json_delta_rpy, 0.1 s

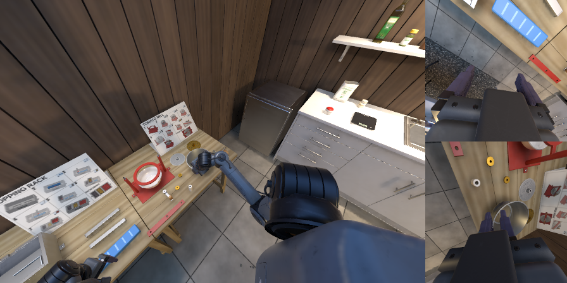R 406 -483 989, 38 -18 -91, 82 -39 42, 20. L 568 59 1025, 0 0 -100, 0 -100 0, 94. Base. Head -74 48. Camera 182 -76 1757, 19 -64 -74, -96 -28 0

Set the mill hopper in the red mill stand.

{"right": {"position": {"x": -10.9, "y": -14.6, "z": -7.1}, "rotation": {"roll": -0.2, "pitch": 0.0, "yaw": -1.2}, "grip": 0.24}}
